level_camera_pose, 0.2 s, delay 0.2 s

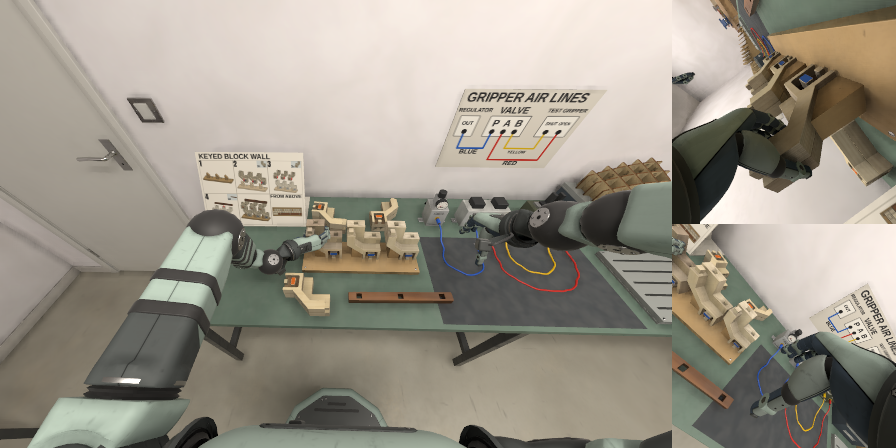R 309 413 306, 0 100 0, 4 0 100, 77, tips 12 -7 104, 18 81 107, 3 85 105, -10 85 102. L -70 600 492, 10 30 95, -99 4 10, 54, tips 13 -7 106, 18 -74 106, 4 -74 106, -10 -75 103. Base. Camera 727, 0 75 66, 100 0 0
R577603326500600500504500600077t500500500i500500500m500500500r500500500 L482650373510530595401504510054t500500500i500500500m500500500r500500500 B500500500

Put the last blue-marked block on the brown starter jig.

Rt500500501i500504499m500499500r500501499 L483651373511530595401504510039t500467495i499525496m500511498r501506500
